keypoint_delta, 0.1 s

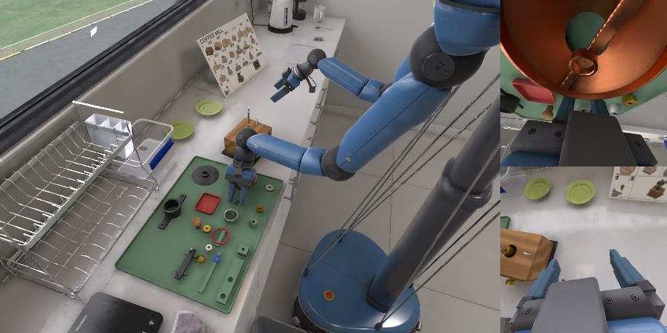R 119 735 1172, -64 75 13, 20 0 98, 94. L -41 862 677, -16 88 -45, 94 -1 -35, 31. Base. Camera 1737, 1 71 70, 100 -1 0

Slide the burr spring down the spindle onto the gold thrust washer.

L501504500493500503502499500 B500500500
